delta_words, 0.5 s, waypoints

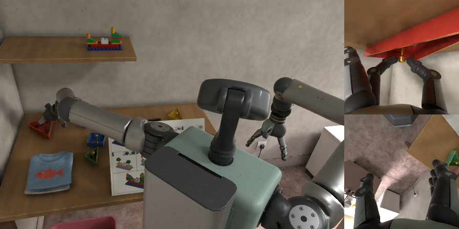R 457 713 867, 0 100 0, -79 0 61, 126, tips 0 -75 145, 23 74 147, 0 74 147, -23 74 147. L -614 881 1187, -64 70 32, -45 0 -90, 18, tips 0 20 145, 23 -99 133, 0 -16 147, -23 -99 133. Base. Camera 929, 5 55 83, 100 -8 0

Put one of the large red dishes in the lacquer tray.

R right 0 L down 2 tipaway 0 close 18t500488496i500504503m500519493r500504503 B500500500
